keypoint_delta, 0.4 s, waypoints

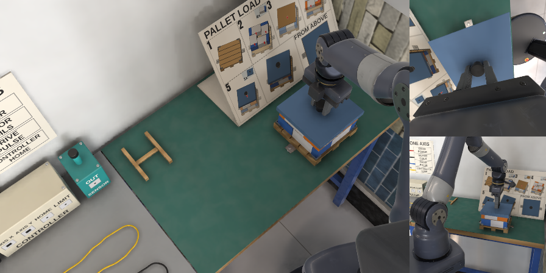R 224 985 631, 0 100 0, 62 0 -78, 29. Camera 1108, -6 87 49, 100 7 0

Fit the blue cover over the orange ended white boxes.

R501507501504500490493500505
